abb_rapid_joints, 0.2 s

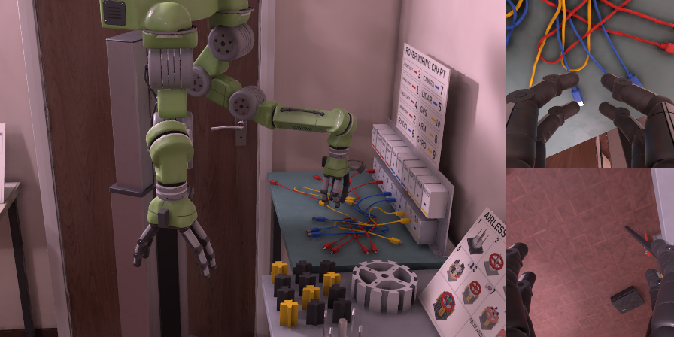R joints 63 4 77 36 106 163 39, 297 -618 265, 0 0 -100, 100 7 0, 126, tips 18 -74 147, 18 74 147, -18 74 147, -18 -74 147. L joints -4 -38 96 34 37 -114 123, 439 174 97, -2 1 -100, -15 -99 0, 22, tips 18 19 146, 18 -19 147, -18 -19 146, -18 19 147. Torso joints 817. Base. Camera 847 -1629 918, -33 87 -37, 93 36 1
T_ROB_R: MoveAbsJ [62.8,4.5,77.0,36.4,106.3,163.4,39.4], vmax, fine, tool0;
T_ROB_R: g_MoveTo 126.1;
T_ROB_R: Set_thumb [18.4,-73.8,146.7];
T_ROB_R: Set_index [18.4,73.7,146.7];
T_ROB_R: Set_middle [-18.4,73.7,146.7];
T_ROB_R: Set_ring [-18.4,-73.7,146.7];
T_ROB_L: MoveAbsJ [-3.8,-38.4,96.4,34.3,37.4,-114.2,123.2], vmax, fine, tool0;
T_ROB_L: g_MoveTo 22.1;
T_ROB_L: Set_thumb [18.2,18.9,146.5];
T_ROB_L: Set_index [18.4,-19.2,146.6];
T_ROB_L: Set_middle [-18.4,-18.9,146.3];
T_ROB_L: Set_ring [-18.4,19.0,146.7];
Set_torso [817.4];
Set_base [0.0,0.0,0.0];

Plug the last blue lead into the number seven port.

T_ROB_L: MoveAbsJ [-5.2,-39.8,96.5,35.5,37.6,-114.2,134.0], vmax, fine, tool0;
T_ROB_L: g_MoveTo 22.5;
T_ROB_L: Set_thumb [18.1,19.0,146.4];
T_ROB_L: Set_index [18.4,-19.6,146.5];
T_ROB_L: Set_middle [-18.4,-19.3,146.4];
T_ROB_L: Set_ring [-18.4,18.2,146.6];
Set_base [0.1,0.1,0.0];
